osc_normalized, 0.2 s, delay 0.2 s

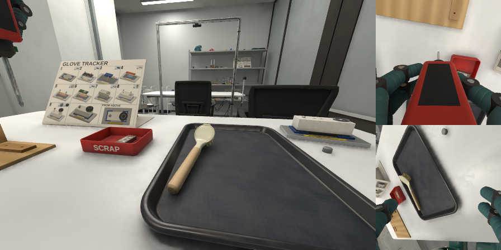R 437 -257 963, 23 60 -77, -27 -72 -64, 109, tips 0 -64 145, 12 63 146, -12 62 147. L 298 426 1008, 2 -5 -100, 94 34 0, 35, tips 0 27 144, 12 -26 146, -12 -25 146. Base. Head 22 17. Camera 178 36 920, 88 36 -30, 38 -93 0

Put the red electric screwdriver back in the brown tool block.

[0.000, 0.000, 0.000, 0.000, 0.000, 0.000, -0.74, 0.000, 0.000, 0.000, 0.000, 0.000, 0.000, 0.000, 0.000, 0.000, 0.000, 0.000, 0.000, 0.000, 0.000, 0.000, 0.67, 0.000, 0.000, 0.000, 0.000, 0.000, 0.000, 0.000, 0.000, 0.000, -0.029, 0.085, 0.043, 0.000, 0.000]
